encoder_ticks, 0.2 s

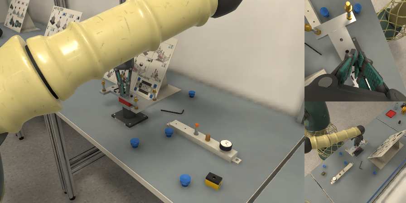R joints 112 33 60 107 -70 -78 -147, 666 -101 127, -17 -11 -98, -53 85 0, 8. Torso joints 643. Camera -61 -647 576, 76 44 -48, 50 -87 -1
3323,2419,2729,3268,1255,1159,377,8,643

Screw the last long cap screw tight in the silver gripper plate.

3329,2430,2721,3265,1300,1197,625,0,642
